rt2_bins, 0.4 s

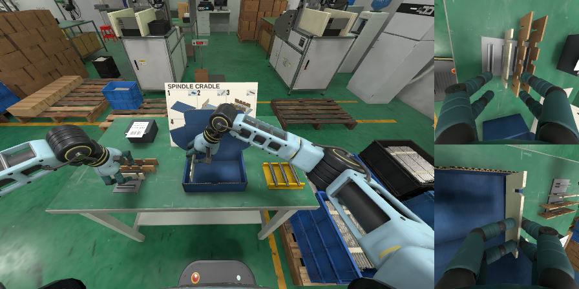R 476 78 106, 5 44 -90, -3 90 44, 0, tips 19 6 124, 19 20 133, -19 20 133, -19 8 117. L 423 335 102, 30 3 -95, 95 10 30, 44, tips 19 30 131, 19 -30 131, -19 -30 131, -19 30 131. Base. Head 0 47. Camera 133 2 552, 68 0 -73, 0 -100 0

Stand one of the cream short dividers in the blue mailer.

0 128 128 128 128 128 128 255 128 128 128 128 128 128 128 128 128 128 128 128 129 140 122 150 110 112 153 128 128 128 128 128 128 128 128 128 128 128 128 128 128 128 128 128
